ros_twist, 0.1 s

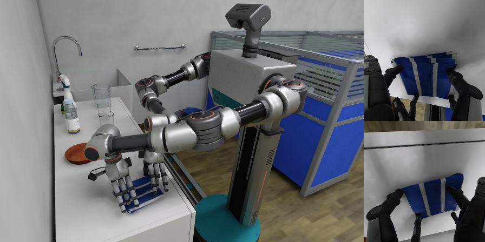R 538 92 26, 16 15 -98, -3 99 15, 91, tips 0 -55 145, 23 103 129, 0 54 147, -23 103 129. L 651 126 28, -16 15 -98, -3 -99 -15, 92, tips 0 56 145, 23 -98 133, 0 -53 147, -23 -102 129. Base. Camera 769 778 663, -41 -79 -46, -90 44 5

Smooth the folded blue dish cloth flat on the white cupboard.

right_twist: {linear: {x: 0.000, y: 0.000, z: 0.000}, angular: {x: 0.00, y: 0.00, z: 0.00}}
right_gripper: {position: 0.094}
right_thumb: {thumb_x: 0.000, thumb_y: 0.000, thumb_z: 0.000}
right_index: {index_x: 0.000, index_y: 0.000, index_z: 0.000}
right_middle: {middle_x: 0.000, middle_y: 0.000, middle_z: 0.000}
right_ring: {ring_x: 0.000, ring_y: 0.000, ring_z: 0.000}
left_twist: {linear: {x: 0.014, y: 0.003, z: 0.002}, angular: {x: 0.00, y: 0.00, z: 0.00}}
left_gripper: {position: 0.092}
left_thumb: {thumb_x: 0.000, thumb_y: 0.000, thumb_z: 0.000}
left_index: {index_x: 0.000, index_y: 0.000, index_z: 0.000}
left_middle: {middle_x: 0.000, middle_y: 0.000, middle_z: 0.000}
left_ring: {ring_x: 0.000, ring_y: 0.000, ring_z: 0.000}
cmd_vel: {linear: {x: 0.000, y: 0.000}, angular: {z: 0.00}}
